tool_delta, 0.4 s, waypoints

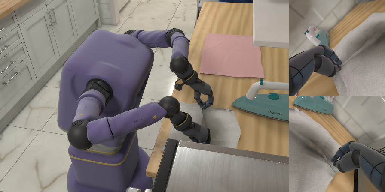R 142 791 739, 1 100 0, 98 -1 -22, 0, tips 17 41 103, 26 45 105, 7 45 105. L 190 792 961, 1 100 0, -98 1 22, 0, tips 18 -38 104, 26 -48 105, 7 -48 105. Camera 1730, -4 61 79, 100 6 0

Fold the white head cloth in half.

R499496498500500500544t500470503i500525502m500525502 L500500500500500500501t503476487i500518490m500508496
